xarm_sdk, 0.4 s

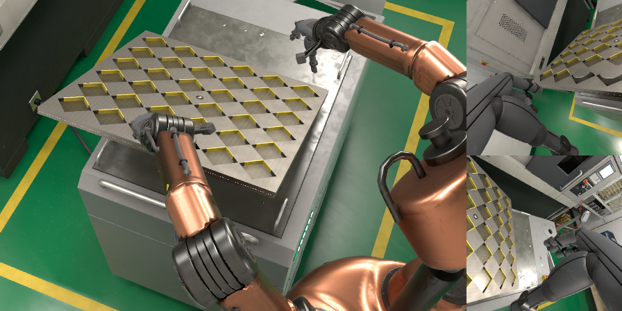R 594 -128 1433, 0 0 -100, 100 0 0, 81, tips 13 -10 103, 18 89 104, 3 89 105, -11 90 102. L 492 261 1443, 0 0 -100, -98 -18 0, 61, tips 13 11 103, 13 -89 104, 5 -37 63, -8 -34 56. Camera -197 406 2596, 45 -21 -87, -39 -92 2
right.set_servo_cartesian([594.4, -128.4, 1432.7, 179.9, 0.0, 90.0])
right.set_gripper_position(850)
right.move_thumb(12.5, -10.3, 103.3)
right.move_index(17.8, 89.0, 104.3)
right.move_middle(3.3, 89.5, 105.3)
right.move_ring(-10.6, 89.9, 102.2)
left.set_servo_cartesian([491.8, 261.0, 1443.3, 179.8, 0.1, -79.9])
left.set_gripper_position(641)
left.move_thumb(12.7, 10.6, 103.2)
left.move_index(13.0, -88.8, 103.9)
left.move_middle(5.0, -36.8, 62.5)
left.move_ring(-8.2, -33.9, 55.9)

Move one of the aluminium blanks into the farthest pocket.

right.set_servo_cartesian([570.1, -205.7, 1433.7, 180.0, 0.0, 90.0])
left.set_servo_cartesian([545.2, 217.8, 1380.4, 180.2, -0.7, -64.7])
left.set_gripper_position(640)
left.move_thumb(12.6, 10.3, 103.3)
left.move_index(13.8, -89.0, 104.3)
left.move_middle(4.8, -36.4, 63.2)
left.move_ring(-8.6, -33.3, 56.2)
